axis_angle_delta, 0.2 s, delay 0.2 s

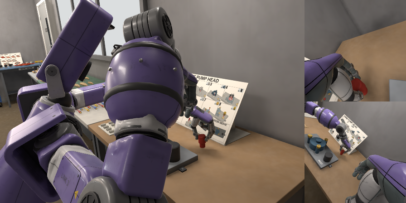R 332 -300 322, 0 0 -100, 91 42 0, 52, tips 15 13 124, 23 80 125, 6 81 125, -10 40 66. L 640 -30 67, 0 0 -100, -71 71 0, 24, tips 15 -22 124, 24 -61 126, 7 -61 125, -10 -40 61. Base. Camera 56 -718 517, 43 85 -30, 88 -47 -7

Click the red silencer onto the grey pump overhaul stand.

right position: 0.0 0.0 0.0; gripper: 5.3; thumb: 0.0 -0.1 0.0; index: 0.0 0.0 0.0; ring: 0.0 0.0 0.0
left position: -0.5 8.7 2.6; rotation: 0.44 0.74 0.51 0.1; gripper: 0.8; thumb: 0.3 -3.1 -1.0; index: -0.3 1.6 -0.6; middle: -0.1 1.5 -0.7; ring: 0.0 -0.1 -0.4
base: 0.0 0.0 0.0
